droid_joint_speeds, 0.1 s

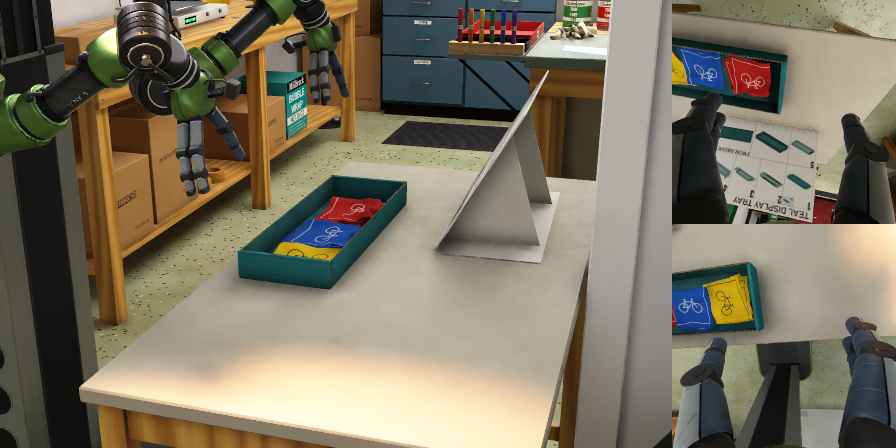R joints -3 -18 141 45 -100 105, 368 -120 223, 26 8 -96, 0 -100 -9, 126, tips 0 -75 146, 12 74 147, -12 74 147. L joints 44 -6 134 -14 -95 -133, 349 463 222, 26 -13 -96, 0 99 -14, 126, tips 0 75 145, 12 -74 147, -12 -74 146. Torso joints 704. Base. Camera 1005 -1366 621, -32 89 -34, 94 33 -1

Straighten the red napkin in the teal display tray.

done
